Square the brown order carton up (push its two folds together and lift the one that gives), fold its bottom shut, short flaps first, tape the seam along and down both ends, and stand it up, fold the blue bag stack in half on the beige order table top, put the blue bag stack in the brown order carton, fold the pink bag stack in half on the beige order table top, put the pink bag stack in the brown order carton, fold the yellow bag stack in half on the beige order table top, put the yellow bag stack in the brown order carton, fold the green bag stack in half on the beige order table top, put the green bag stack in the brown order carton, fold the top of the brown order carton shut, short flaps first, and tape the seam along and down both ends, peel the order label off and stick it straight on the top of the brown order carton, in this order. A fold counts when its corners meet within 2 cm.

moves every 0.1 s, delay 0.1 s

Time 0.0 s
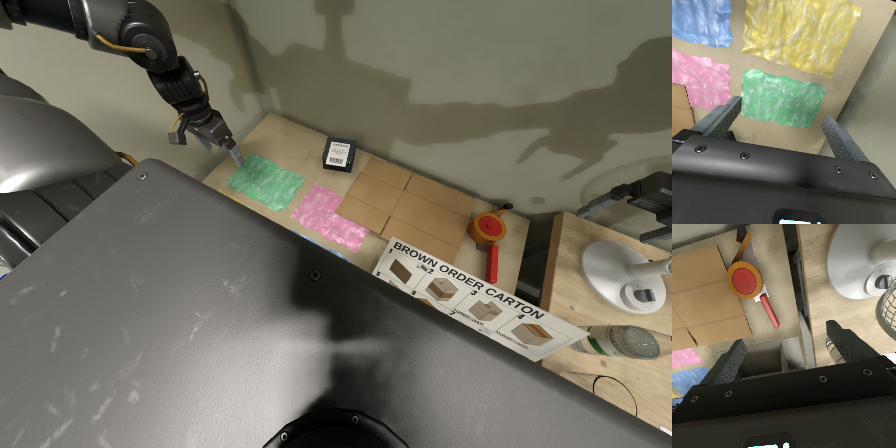C564 R644610307500600500587500452110e644531248 L416627370500600500412500548110e377520340 E529565

hold
R500497500 L500497500
R500491500e500492500 L500491500e500492500
R500486500e500485500 L500486500e500485501
R500486500e500484500 L500486500e500484501
R500492499 L500492499
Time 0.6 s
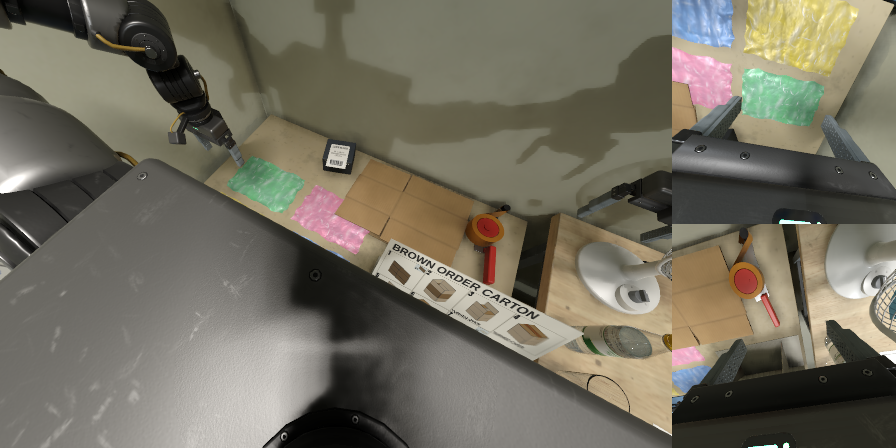C564 R644610307500600500587500452110e644531248 L416627370500600500412500548110e377520340 E529565

hold
hold
hold
R500500500
hold
B502500508
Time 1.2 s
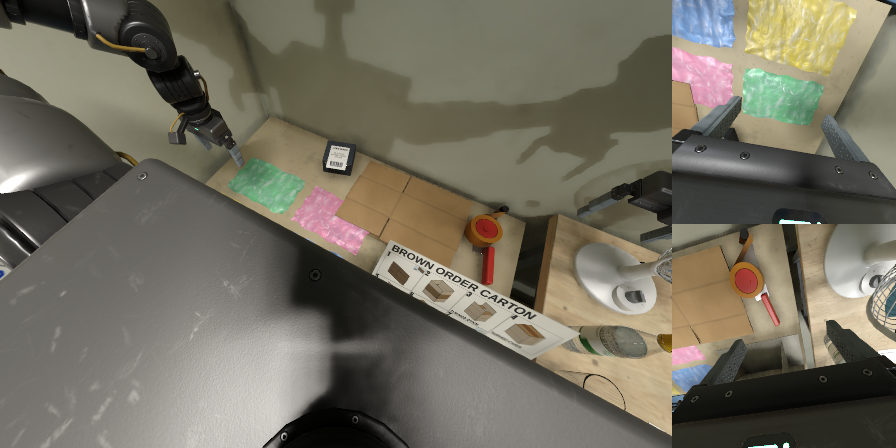C564 R644610307500600500587500452110e644531248 L416627370500600500412500548110e377520340 E529565

B505500524
L499500500 B508500543
R498500503 B510501556
L497502501 B512501563
R497499502 B512501560
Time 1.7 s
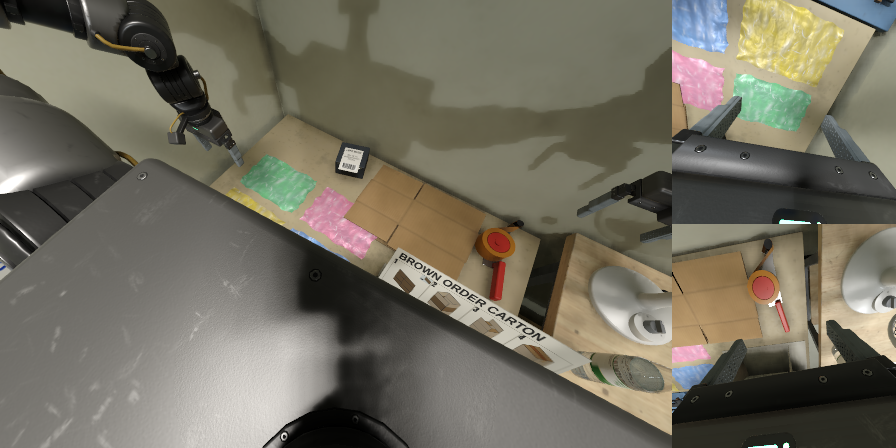C564 R644610307500600500587500452110e643531253 L416626370500600500412500548110e374520338 E529565

B510501551
B507500536
R503500497 B503500516
R503500496 L503498499
hold
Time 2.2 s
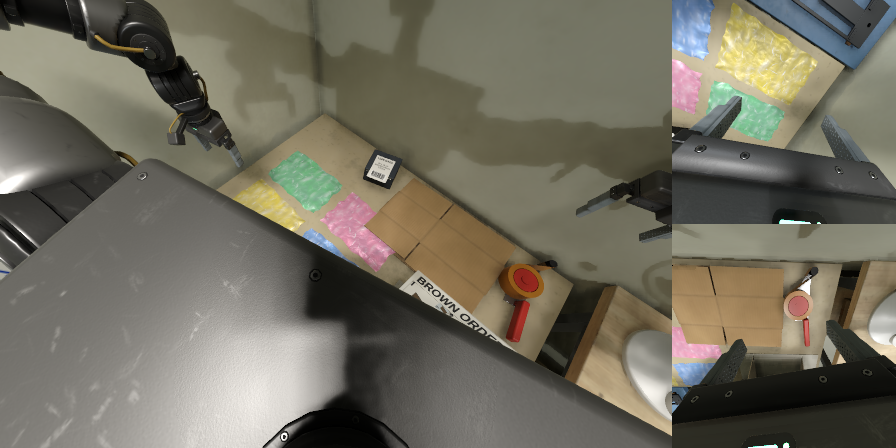C564 R644609307500600499587500452110e644531248 L416627369500600500412500548110e377520339 E529565

hold
hold
hold
hold
hold
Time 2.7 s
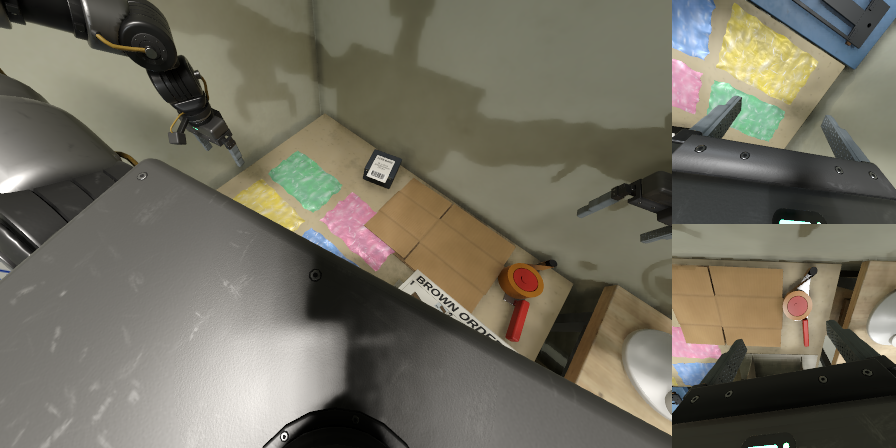C564 R644609307500600500587500452110e644531248 L416627370500600500412500548110e377520340 E529565

hold
E498499
E481494
E452485
E420476
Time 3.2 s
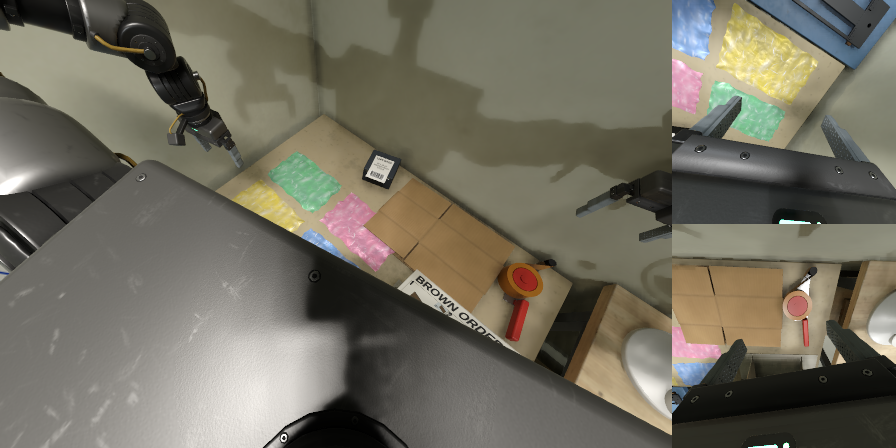C563 R642610312500600500589500454110e643531253 L412627367500600500411500545110e374520336 E527564

E401470
E403471
E428478
hold
hold
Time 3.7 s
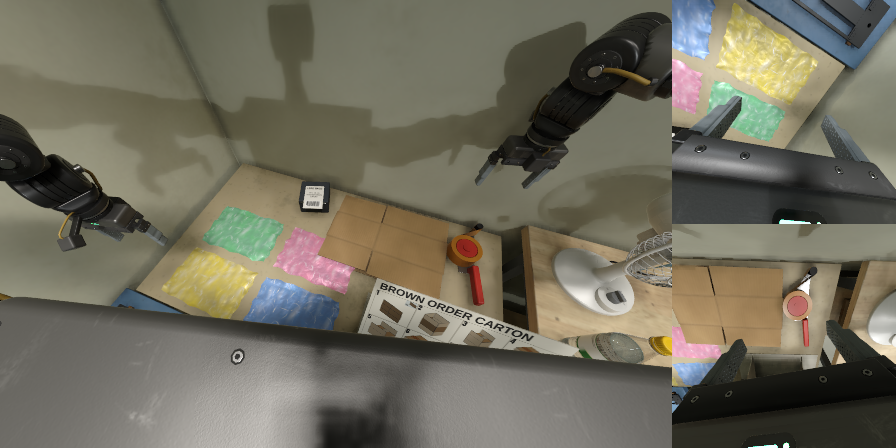C555 R598611364500600500600500497110e625532312 L367628316500600500400500503110e345522272 E502557

hold
hold
hold
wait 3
L499500500
L498500499501502500500
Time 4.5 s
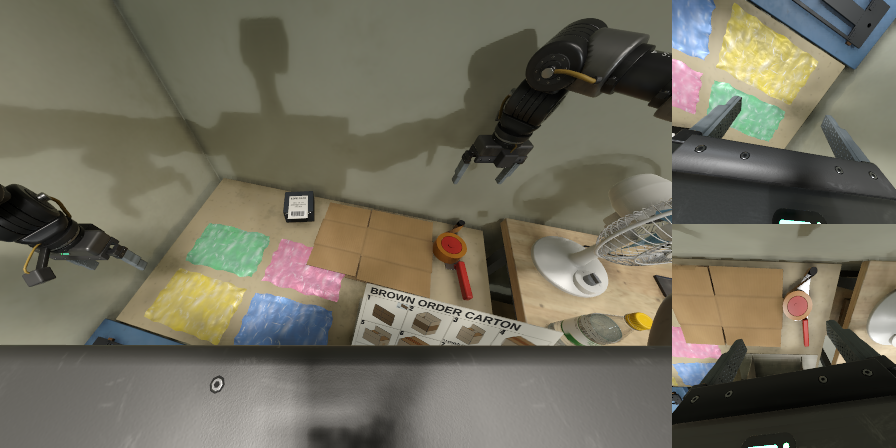C555 R593611368500600500600500500110e622532316 L364628311500600500400500500110e344522266 E500556

L497500498501503499500
L497500498501504499500
L496500498502505499500
L496501498502506499500
L496502497503507498500
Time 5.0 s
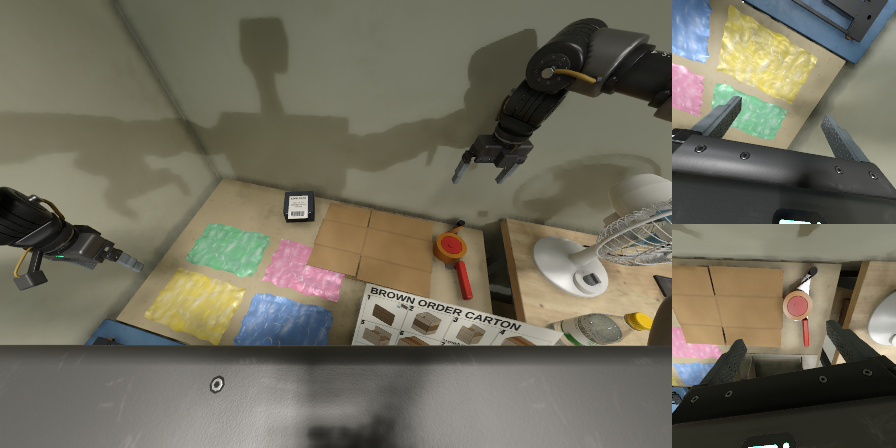C555 R593611368500600500600500500110e622532316 L362628311502600503400502507110e342524261 E500556

L497503497503509498500e494514484
L499505498503510498500
L500507499504512498500e494520486
L502507500504514497500e493521483
L506509502505515496500e494525485
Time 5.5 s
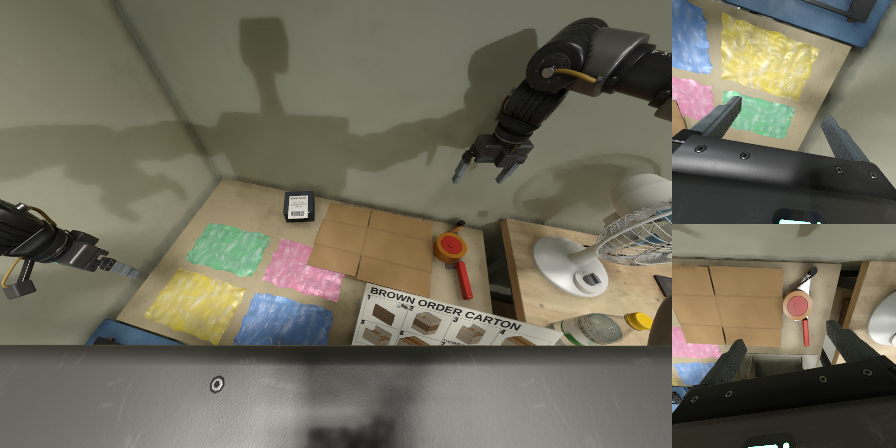C555 R593611368500600500600500500110e622532316 L362631310507599508404505527110e339532253 E500556

L509510504505517496500e495526488
L513511507506519496500e496528492
L517511509507521496500e497530494
L521511512507522497500
L525511516508525497500
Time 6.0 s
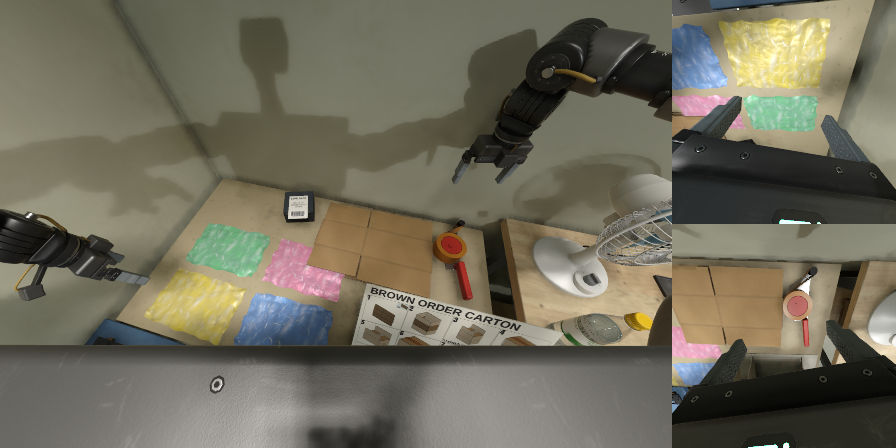C555 R593611368500600500600500500110e622532316 L369636314518597515419506559110e338547250 E500556

L528510519509527497500e501531510
L532508523510528498500e503529515
L535504527511530499500e505528521
L537502527512531499500e507526525
L539500528512532500500e508521528
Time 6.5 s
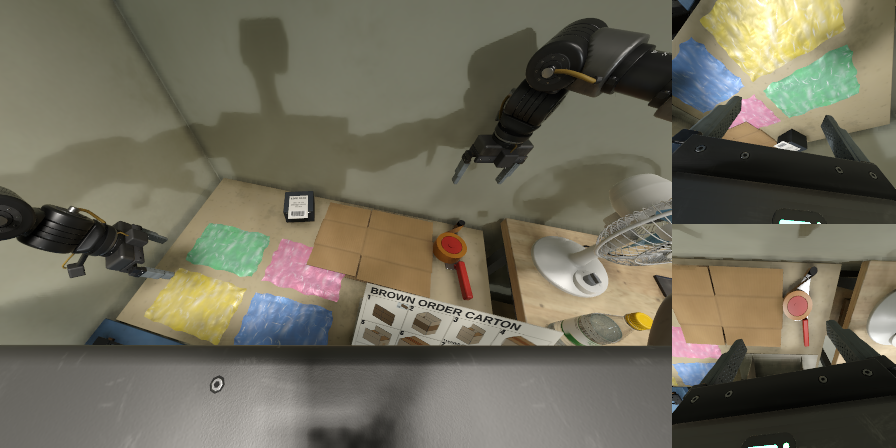C555 R593611368500600500600500500110e622532316 L385640326530593519459495591110e340562258 E500556

L541498528513534502500e510518533
L545498527513536503500e513515539
L552500523511538502500e517513545
L559500518509538502500e521509550
L563499512508539502500e525505553
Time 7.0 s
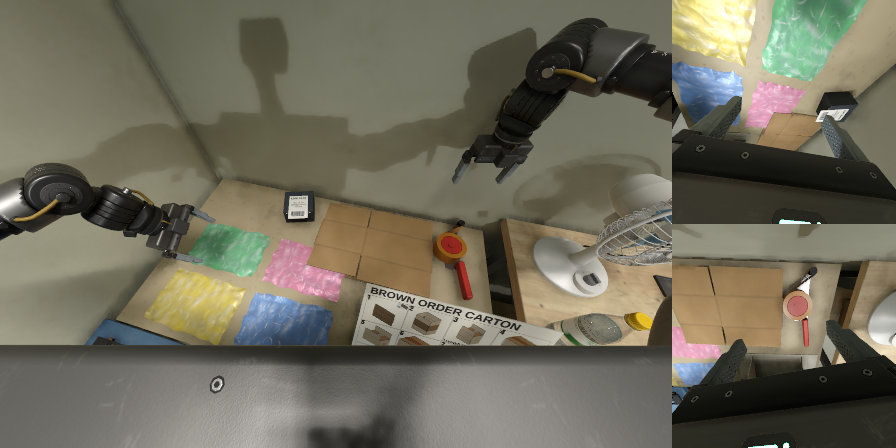C555 R593611368500600500600500500110e622532316 L410640338539591515523475594110e347570280 E500556

L560497508508539503500e527496553
L554495505508539504500e529488552
L545493504508537505500e531483549
L537493502507536507500e532480545
L528492502507534508500e532474541
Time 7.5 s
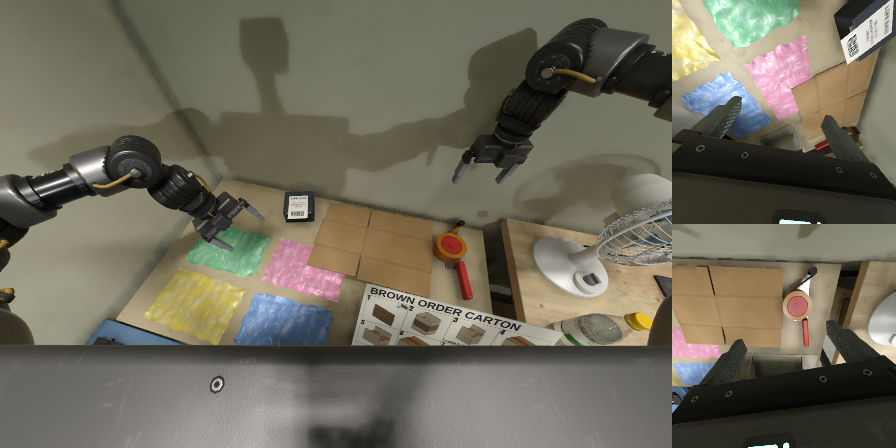C555 R593611368500600500600500500110e622532316 L436637341537593501578469554110e362564305 E500556

L521491503507532509500e531469536
L514491504506529510500e530468530
L508491504506526510500e528469527
L504491505505524510500e528468521
L500490505504521510500e524471517
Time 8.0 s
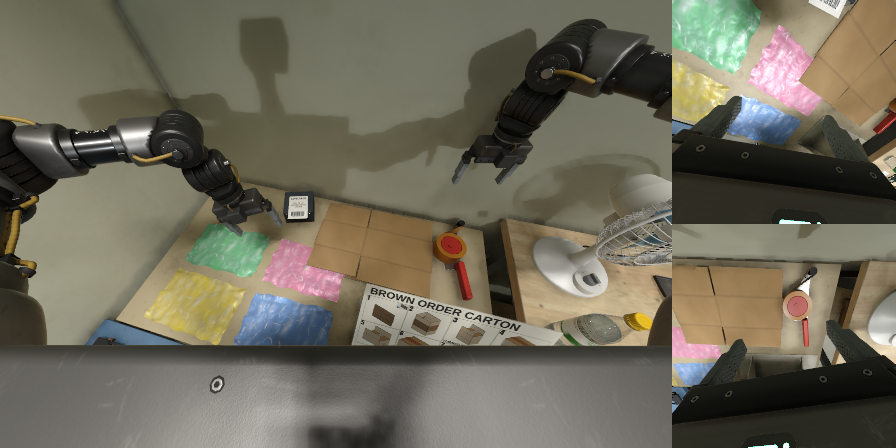C555 R593612368500600500600500500110e622532316 L443634343519598497598481505110e377549321 E500556

L497490506504519510500e524472514
L495492505503516509500e520476510
L496491506503513508500e517477508
L495493505502510507500e514483506
L496494504502507505500e512485504
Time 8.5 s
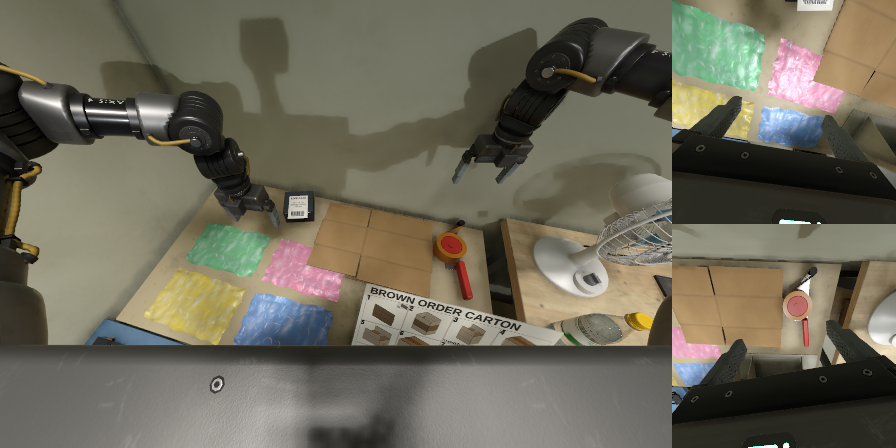C555 R593611368500600500600500500110e622532316 L441629346503600499597497478110e387536326 E500556

L497496502501505503500e507491502
L499498501
L499499500500501501500
hold
hold
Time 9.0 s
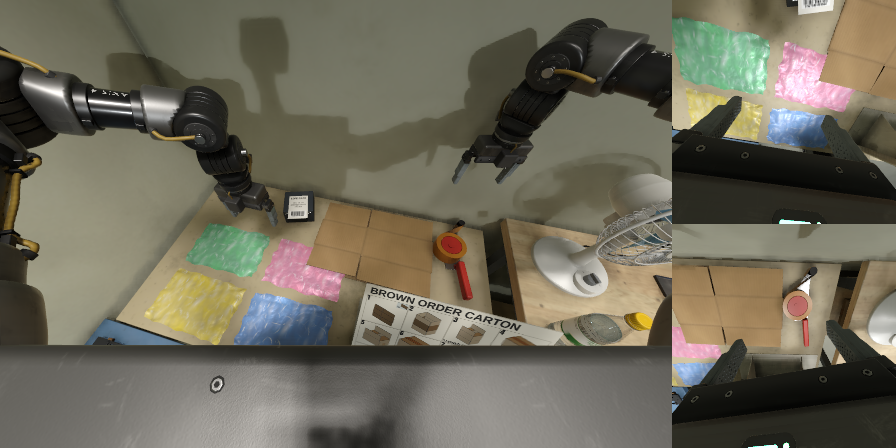C555 R593611368500600500600500500110e622532316 L440628347500600500596500473110e389534326 E500556

R476501498504486501500e497490500 L500510500500500500460
R452503495507472502500e492487503 L500520500500500500460
R438503493509466502500e490492506 L499526500500500500460
R436503493509466503500e488499509 L498526500500500500460
R436503493508465505500e487501510 L499526500501500500463
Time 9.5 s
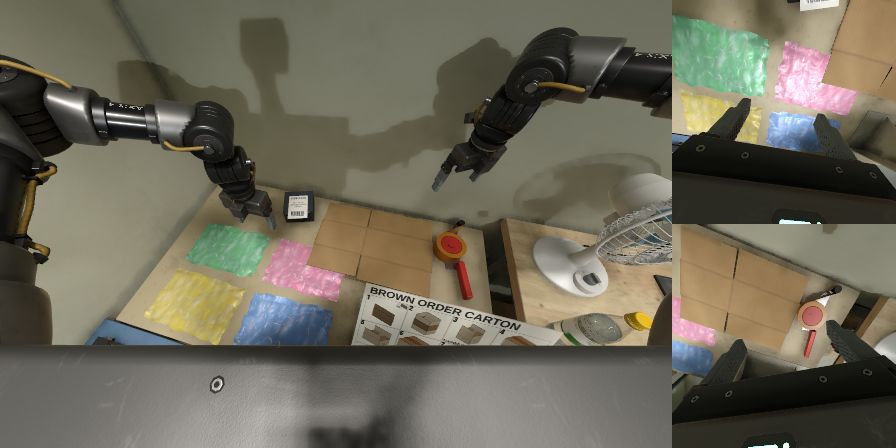C555 R571612365495599510591500542110e618529318 L440637347500600499596500473073e390540328 E500556

R438504493508465506500 L501525500
R438504492507465507500 L501525500
R439507492506466507500 L501525500
R449522495505470507500 L500526500
R462540498504476506500e486528513 L499526500
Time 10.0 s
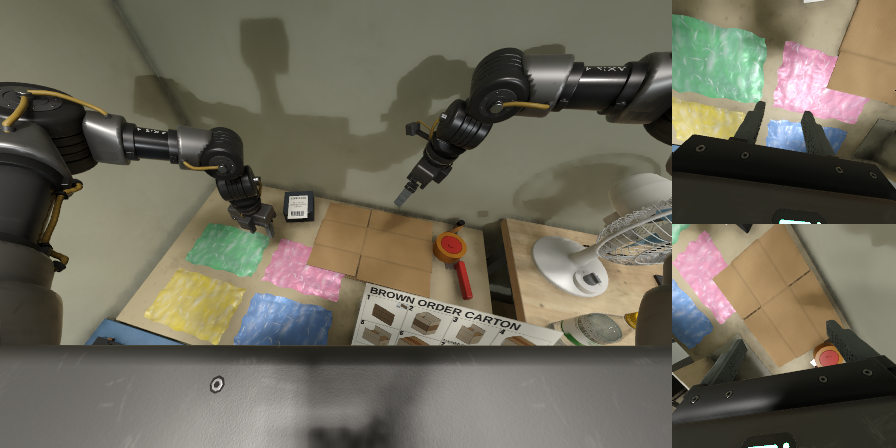C555 R541617362477596514552500586110e609533325 L440650347500600500596501473050e392549329 E500556

R478554500502484504500 L500526500
R489559502502489503500 L501525500
R497562502501493503500 L501525500
R500562503501495502500 L500525500
R502561503501496501500e493539501 L500525500
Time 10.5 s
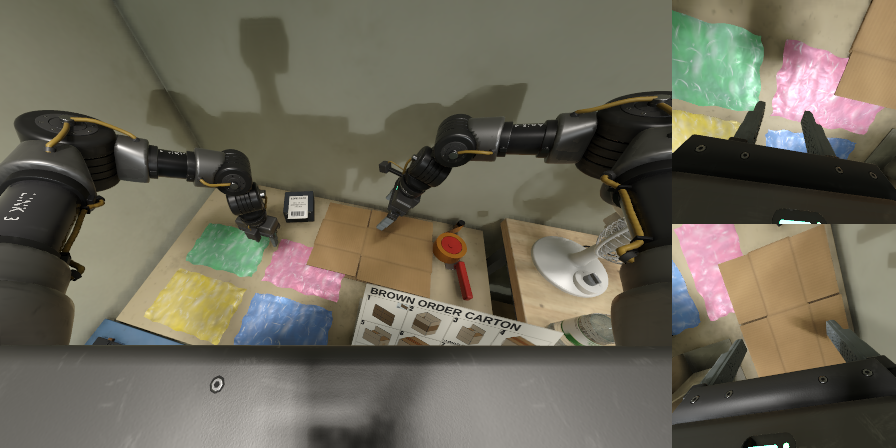C555 R534646362469595510533500594110e604554329 L440663347500600500596501473050e393559329 E500556

R502561504501496501500e489539501 L499525500
R502562504501496501500e487539500 L499525500
R502557504501497501500 L500523500
R503538502501498501500 L501515499
hold
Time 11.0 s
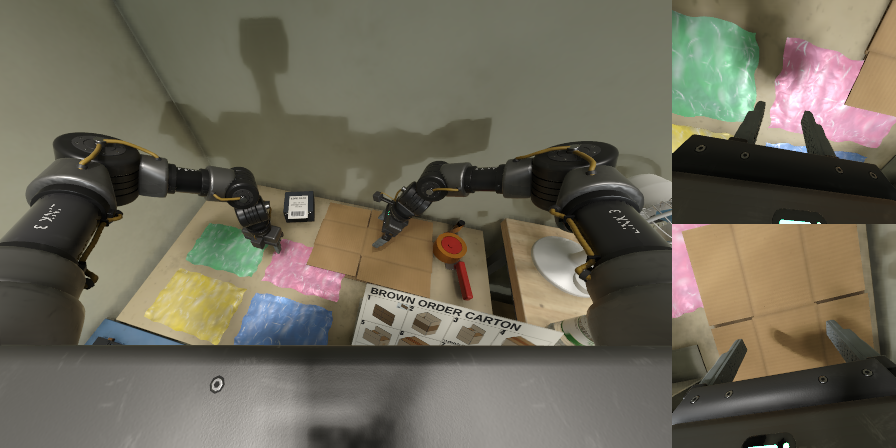C555 R534674364467594509526500597110e599571328 L440675347500600500596500473050e396567329 E500556

L500500500
hold
R500500500
hold
hold
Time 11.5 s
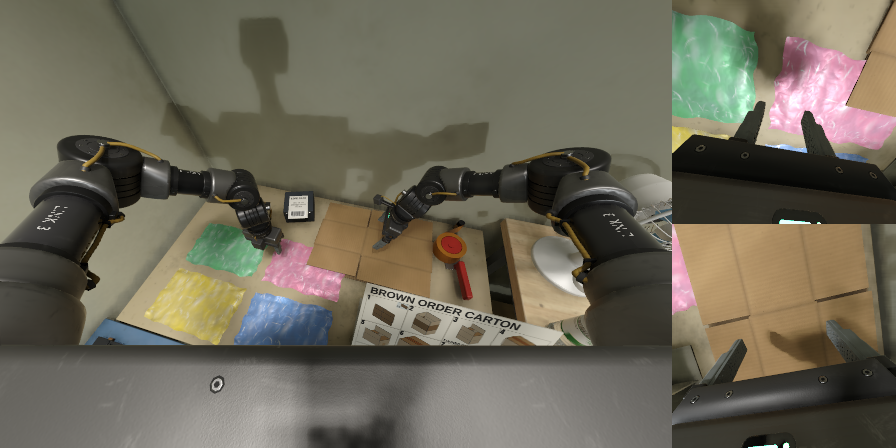C555 R535674364467594509526500596110e599572328 L440675347500600500596500473050e396568329 E500556

hold
R500500500
hold
hold
R500517500 L501509500
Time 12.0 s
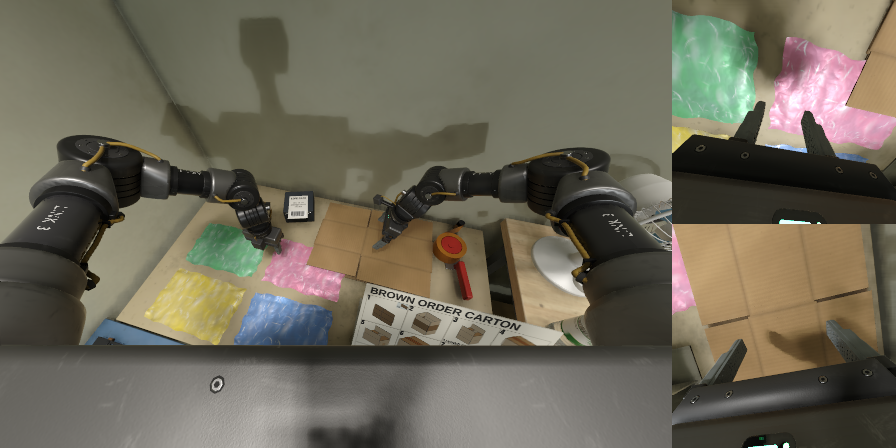C555 R535674364467594509526500596110e599572328 L440675347500600500596500473050e396568329 E500556

R500534499 L501519500
R501538498 L502525499
R501530500500500500500 L501525500e508515499
R500521500 L501526499e509516499
R500514499 L500527500e509517498
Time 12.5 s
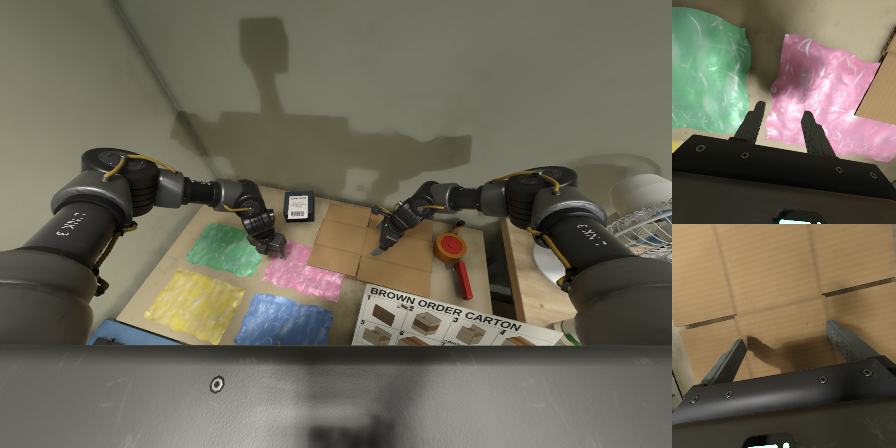C555 R535689364467594509526500597110e594583327 L441686347500600500596500473050e400575328 E500556

R500508499 L500523499
R500503500 L500516500
L500509500
hold
hold
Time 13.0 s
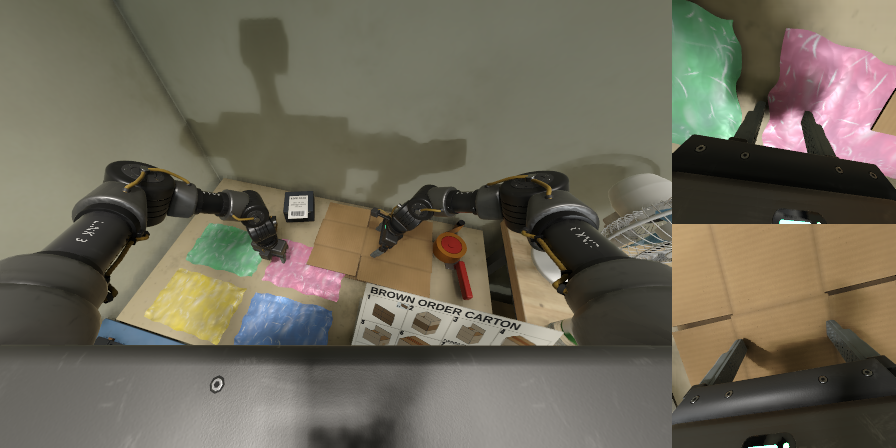C555 R535691364467594509526500596110e593584327 L441694347500600500596500473050e402580328 E500556

L500500500500500500460
L500501500500500500460
L500501501500500500460
L500501501500500500490
L500500500500500500490
L500500500500500500490
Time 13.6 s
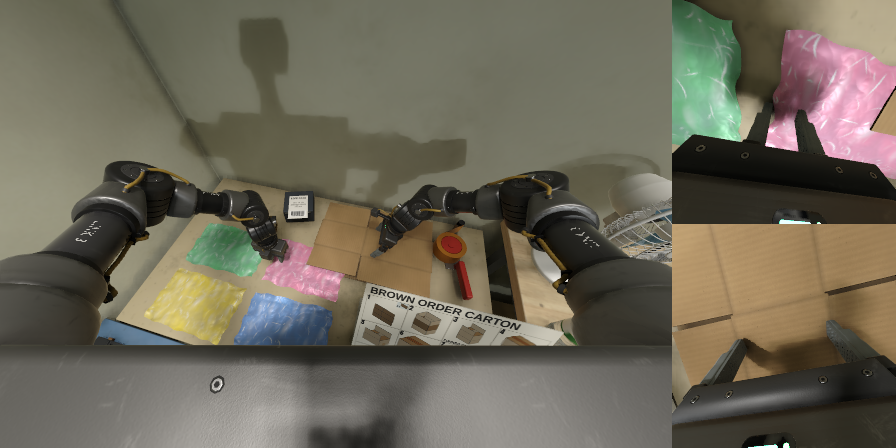C555 R535691364467594509526500596110e593584327 L441694347500600500596500473032e402580328 E500556

L500501500500500500490
L499501500500500500491
L499501500500500500491
L498501500499500501493
L498501500
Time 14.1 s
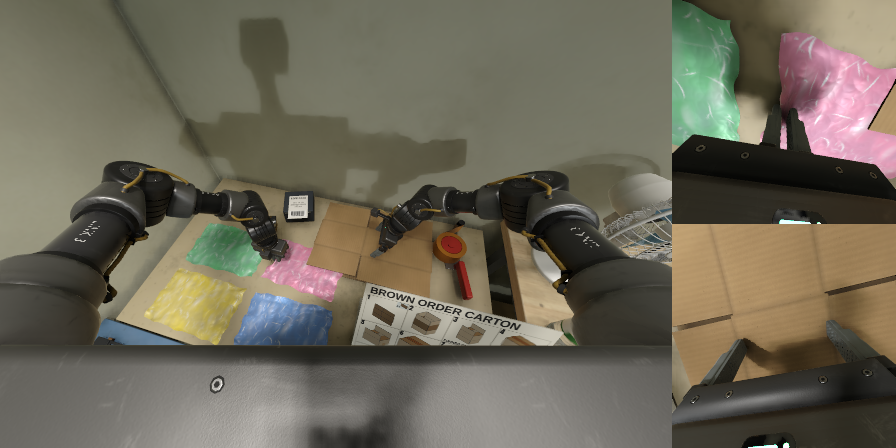C555 R535691364467594509526500597110e593584327 L441694347501600501596499473010e402580328 E500556

L499501500500500501495
hold
L499501500500500500500
hold
hold
